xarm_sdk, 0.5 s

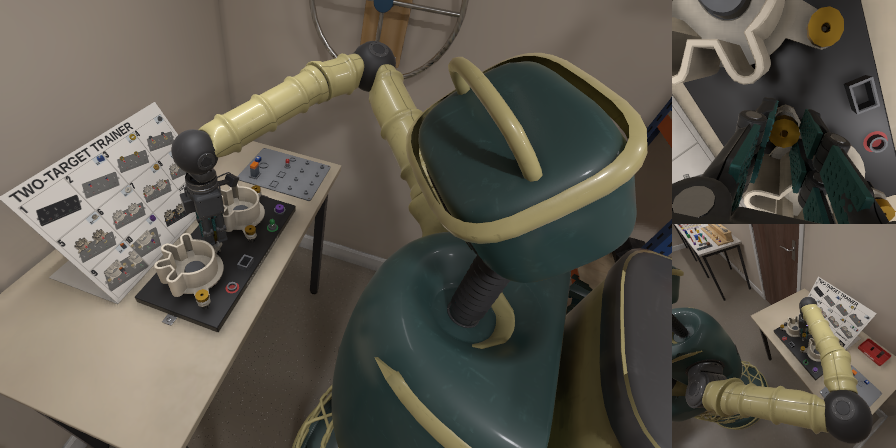R 611 -62 89, 0 0 -100, -89 46 0, 24. Base. Camera 101 324 737, 31 -64 -70, -85 -51 9
arm.set_servo_cartesian([610.8, -62.0, 89.1, -179.9, 0.0, -117.6])
arm.set_gripper_position(182)
base.move(0.0, 0.0, 0.0)

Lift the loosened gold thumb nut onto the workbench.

arm.set_servo_cartesian([601.6, -49.1, 130.6, -179.9, 0.2, -141.6])
arm.set_gripper_position(1)
base.move(0.1, 0.0, 0.0)
